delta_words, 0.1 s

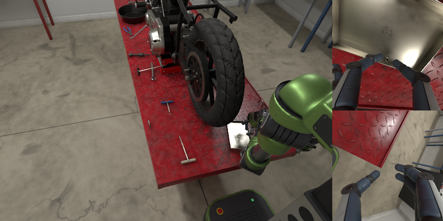R 799 1063 688, 36 77 53, 42 -64 64, 33, tips 0 -26 145, 12 24 147, -12 24 146. L 556 1148 827, 3 100 -1, -23 2 97, 62, tips 0 19 145, 12 -18 147, -12 -102 130. Base. Camera 1906, 2 76 65, 100 -2 0

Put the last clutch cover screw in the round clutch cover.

R right 0 tipaway 0 open 1t500500500i500500500m500500500 L down 9 near 1 tipaway 0 close 1t500500500i500500500m500498499 B500500500
